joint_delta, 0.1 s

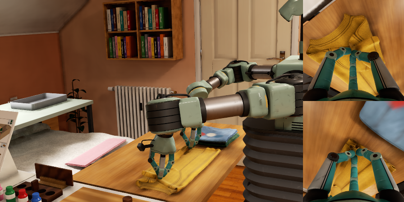R joints 88 32 -101 106 -133 92 50, 511 -128 30, 17 0 -98, -98 0 -17, 4, tips 0 -4 144, 10 9 147, -10 9 147. L joints 88 45 -101 115 -134 91 46, 483 209 34, 18 0 -98, 98 0 18, 3, tips 0 1 142, 11 -9 147, -11 -8 147. Torso joints 316. Base. Camera -105 1273 558, 48 -85 -21, -87 -49 -5

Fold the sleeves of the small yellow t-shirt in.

R496501499504496498504497t500506496i500497500m500497500 L495504498512492500509498t500496498i499503500m501503500 B500500500
